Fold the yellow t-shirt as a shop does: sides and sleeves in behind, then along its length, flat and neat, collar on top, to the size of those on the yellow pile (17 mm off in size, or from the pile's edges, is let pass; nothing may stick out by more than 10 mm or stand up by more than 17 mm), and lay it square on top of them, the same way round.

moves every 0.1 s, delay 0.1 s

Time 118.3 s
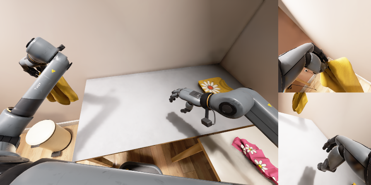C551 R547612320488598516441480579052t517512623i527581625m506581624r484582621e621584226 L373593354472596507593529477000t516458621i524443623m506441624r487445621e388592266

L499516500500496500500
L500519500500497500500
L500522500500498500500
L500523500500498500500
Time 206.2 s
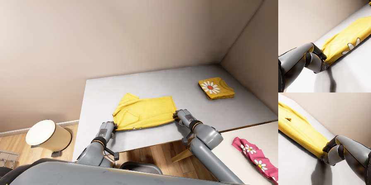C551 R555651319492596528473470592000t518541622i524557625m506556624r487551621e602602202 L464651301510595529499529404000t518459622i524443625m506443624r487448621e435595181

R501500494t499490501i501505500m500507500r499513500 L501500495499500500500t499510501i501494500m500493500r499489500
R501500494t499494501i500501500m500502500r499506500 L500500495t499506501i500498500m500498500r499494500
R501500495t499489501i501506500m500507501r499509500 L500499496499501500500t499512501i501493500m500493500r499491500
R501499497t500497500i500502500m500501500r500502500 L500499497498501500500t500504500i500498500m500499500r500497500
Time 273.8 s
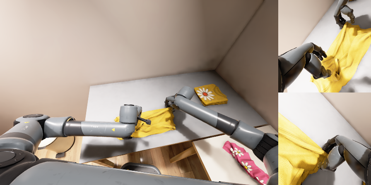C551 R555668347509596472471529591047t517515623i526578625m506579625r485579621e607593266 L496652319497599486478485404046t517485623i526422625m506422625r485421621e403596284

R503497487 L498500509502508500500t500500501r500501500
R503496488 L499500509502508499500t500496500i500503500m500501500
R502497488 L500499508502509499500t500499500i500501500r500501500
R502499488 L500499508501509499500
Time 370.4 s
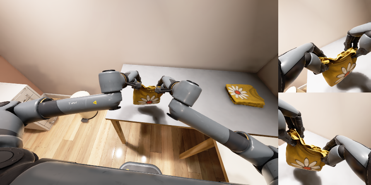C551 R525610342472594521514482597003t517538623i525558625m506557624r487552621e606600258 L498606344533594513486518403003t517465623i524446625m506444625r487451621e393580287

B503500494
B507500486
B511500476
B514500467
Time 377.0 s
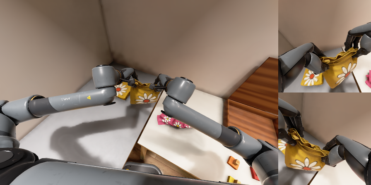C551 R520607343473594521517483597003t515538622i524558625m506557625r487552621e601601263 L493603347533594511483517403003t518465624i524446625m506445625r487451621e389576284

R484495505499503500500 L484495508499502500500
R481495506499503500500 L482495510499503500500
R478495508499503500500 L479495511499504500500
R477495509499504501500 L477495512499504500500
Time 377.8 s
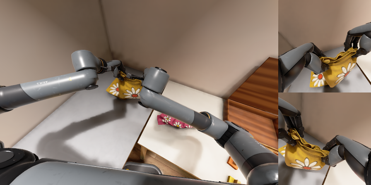C551 R502603350474594520527487595003t515538622i524558625m506557625r487552621e584602280 L475600356532595503473513405003t518465624i524446625m506445625r487451621e381561276

R472495510498505501500 L473494514499504500500
R472495510498504501500 L473494515498505501500
R472495510499504501500 L474494515498505501500
R473495510499505500500 L474494514499504501500
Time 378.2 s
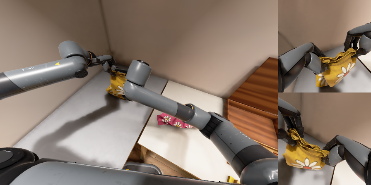C551 R490601354474595519533490594003t515538622i524558625m506557625r487552621e571599288 L464597362532595499466510407003t518465624i524446625m506445625r487451621e379552273

R474495509499504501500e477484516 L475495513499504501500
R475495508499504501500e484479518 L477495512498504500500
R478495508499504501500e486478517 L479495512498503500500
R481496508499503501500e487479514 L482496511499503501500
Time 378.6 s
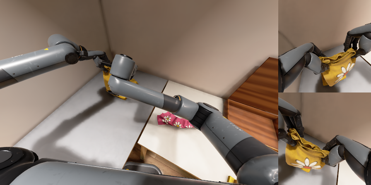C551 R478599358475595519540492591003t515538622i524558625m506557625r487552621e560592295 L453595368531595495461508408003t518465624i524446625m506445625r487451621e378549272

R483496507499502501500e490479512 L484496509499503501500
R485497505499502501500e491480511 L486497507499502501500
R488497504499502501500e492483509 L489497506499502501500
R490497503499502500500e492487506 L491497505499502501500
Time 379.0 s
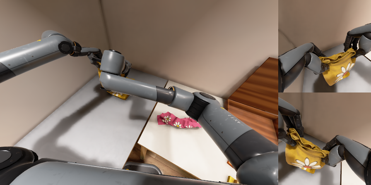C551 R471598361475595518543494590003t515538622i524558625m506558625r487552621e555584300 L446594371530595492457506410003t518465624i524446625m506445625r487451621e379549273

R491497503499501500500e492489505 L492498505499502500500
R491498503499501501500e494490504 L492498504
R492498503499501501500e495489504 L493498504499501501500
R494498503e495489504 L493498504499501501500
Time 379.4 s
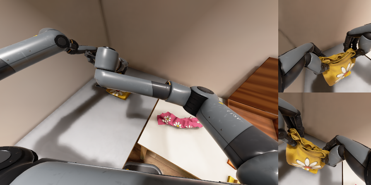C551 R467598362475595517545496589003t515538622i524558625m506558625r487552621e552578303 L442593373530595490455505411003t518465624i524446625m506445625r487451621e379550275

R495498502499501501500e496490504 L495499503
R496499502e497492503 L496498502499501501500
Re498495502 L498499501
R499499500 L499499501500500500500
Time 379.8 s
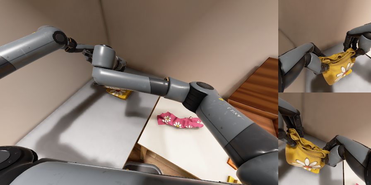C551 R465597363474595517546497589003t515538622i524558625m506558625r487552621e550574304 L440593375528595488454503411003t518465624i524446625m506445625r487451621e380551276

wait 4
L500500499
hold
hold
hold
R500502500e500502500 L500502500e500501500
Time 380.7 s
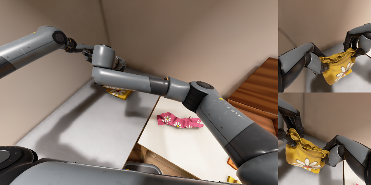C551 R465597363474595517546497589003t515538622i524558625m506558625r487552621e550574304 L440593375528595488454503411003t518465624i524446625m506445625r487451621e380551276

R500509500e500508500 L500508500e500508500
R500517500e500516500 L500516500e500515500
R501523500e500521500 L500523500e500520500
R501524500e500522500 L500524500e500522500
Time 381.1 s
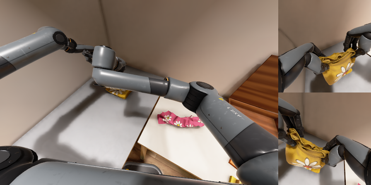C551 R465598363474595517546497589003t515538622i524558625m506558625r487552621e550573304 L440594375528595488454503411003t518465624i524446625m506445625r487451621e380549276

R500522500e499521500 L500523500e500522500
R500518499e499520500 L500518500e500520500
R500512499e499517501 L500512500e500517500
hold
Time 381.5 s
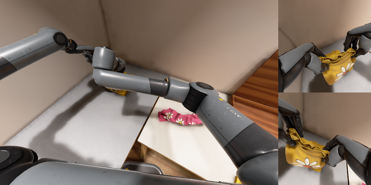C551 R465598363474595517546497589003t515538622i524558625m506558625r487552621e550573304 L440594375528595488454503411003t518465624i524446625m506445625r487451621e380550276

hold
hold
hold
hold
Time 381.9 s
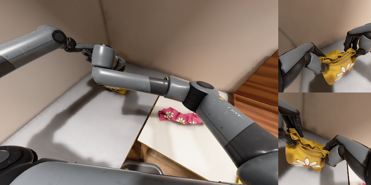C551 R465597363474595517546497589003t515538622i524558625m506558625r487552621e550574304 L439593375528595489454503411003t518465624i524446625m506445625r487451621e380550276

R500502500499502500500 L502501501500502500500
R500503500499504500500e498494502 L503502503499504500500
R500503500500505500500e499491503 L503503504499504500500
R501502501500505500500e499492502 L503503504499504501500
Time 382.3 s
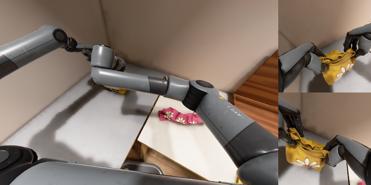C551 R465598363475595517549498587003t515538622i524558625m506558625r487552621e549573305 L440593376528595487451502413003t518465624i524446625m506445625r487451621e381551278

R501502500499504500500e498493502 L502502503500504501500
R500502500499504501500e498493502 L502503503500505500500
R500503500499504501500 L503503503499505500500
R500503501499504500500e497494501 L503502504499504501500
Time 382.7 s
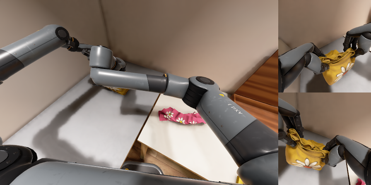C551 R465599363475595518554499584003t514538622i524558625m506558625r487552621e549570306 L441595377526595484445501416003t518465624i524446625m506445625r487451621e382554281

R501504500499505500500e498492502 L503503504500504501500
R501502500499504500500e498492502 L502503503500504500500
R500501500500502500500 L501501502
hold
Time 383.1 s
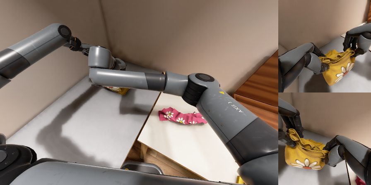C551 R465600363476595518559500580003t514538622i524558625m506558625r487552621e548567306 L442596378525595482441500420003t518465624i524446625m506445625r487451621e384556284

R500500499
hold
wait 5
R501502500499501501500e501497501 L502502500499501501500
R502504500499502501500e502496501 L503504501499502501500
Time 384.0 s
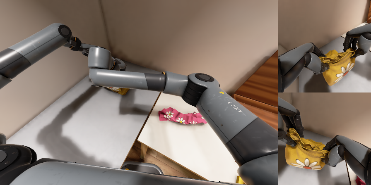C551 R465600363476595518559500580003t514538622i524558625m506558625r487552621e548567306 L442596379525595482441500419003t518465624i524446625m506445625r487451621e385556285

R503505501e503496501 L504505503
R503505502499501501500e504496501 L503505503499501501500
R503505502499501501500e502498501 L504505503499501501500
R503505502498501501500e502500500 L504506503499501501500
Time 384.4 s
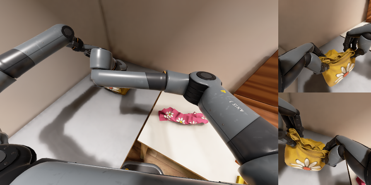C551 R466602364475595517561502579003t514538622i524558625m506558625r487552621e549565307 L443598379524595480439499421003t518465624i524446625m506445624r487451621e386557287

R503506503498500501500 L503506504498500502500
R503506505498500502500 L503506505498500502500
R504506506498500502500 L504506506498500502500
R504506506497499502500 L504506506497499502500
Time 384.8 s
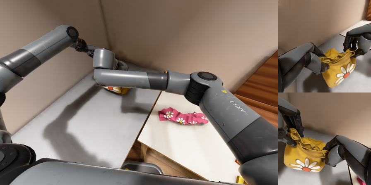C551 R467605365473595515561505579003t514538622i524558625m506558625r487552621e550566307 L445601381521595478439495421003t518465624i524446625m506445624r487451621e389559290

R504505507497499502500 L504505507497499502500
R504505507497499503500 L504505507498499502500
R505505508498499502500 L504505507498499502500
R505505508498499502500 L504505508497499502500
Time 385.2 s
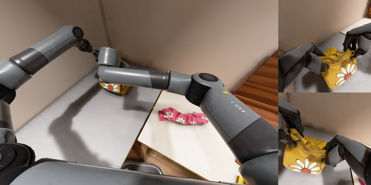C551 R468607368470595510560510579003t514538622i524558625m506558625r487552621e551567306 L446603384519595474440490421003t518465624i524446625m506445624r487451621e392560294

R504504508497498502500 L504504509497498503500
R504504509497498502500 L504505508498498503500
R505503510498498502500 L504504509498498502500
R505503509498498502500 L504504508498498502500
